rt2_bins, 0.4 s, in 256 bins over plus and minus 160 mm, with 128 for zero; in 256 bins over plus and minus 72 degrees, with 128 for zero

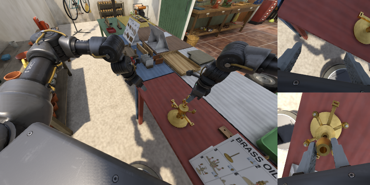R 568 -114 247, 4 17 -99, 97 -23 0, 29. L 544 181 273, 42 -25 -87, -51 -86 0, 84. Base. Camera 123 28 713, 62 24 -75, 36 -93 0

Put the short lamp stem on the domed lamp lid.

0 128 127 120 128 128 128 255 128 128 128 128 128 128 61 128 128 128
